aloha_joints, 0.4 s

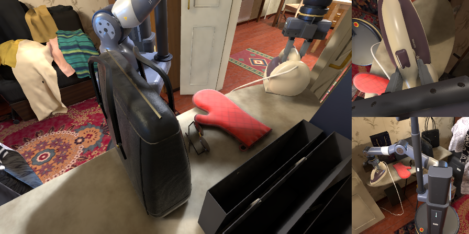R joints -90 62 31 -5 87 98, 83 642 1008, 9 -1 -100, 15 99 0, 31. Torso joints 530. Camera 697 341 1277, -71 -12 -70, -16 99 -1
[-1.566, 1.083, 0.547, -0.093, 1.521, 1.718, 0.28, 0.530]

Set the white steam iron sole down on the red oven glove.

[-1.571, 1.057, 0.586, -0.093, 1.515, 1.785, 0.00, 0.530]
